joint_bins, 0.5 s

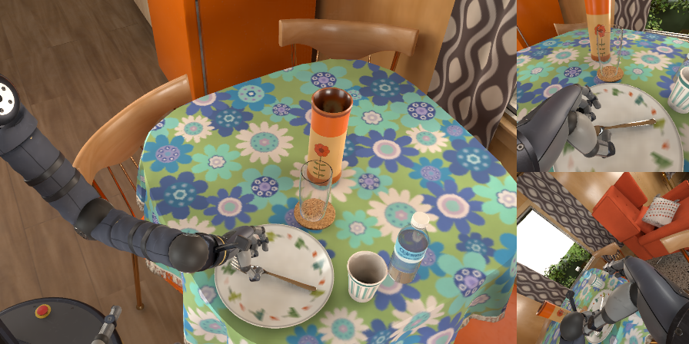R joints 20 34 -24 127 -141 41 -83, 523 -56 263, 22 97 -11, 97 -22 -7, 96, tips 15 -12 123, 21 106 124, 4 106 125, -13 107 122, -28 104 102. L joints 27 0 -16 90 -40 -98 111, 622 246 55, 55 6 -83, 10 -99 0, 26, tips 16 -19 108, 16 -76 109, 7 -44 74, -10 -40 65, -21 -40 58. Torso joints 624. Camera 809 -353 1045, -21 63 -75, 95 31 -1

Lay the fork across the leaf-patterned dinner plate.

128 128 128 127 128 127 128 255 128 128 128 128 128 128 128 128 128 128 128 128 128 128 128 103 136 112 198 109 117 132 89 128 129 129 128 128 128 128 128 128 128 128 129 128 129 128 128
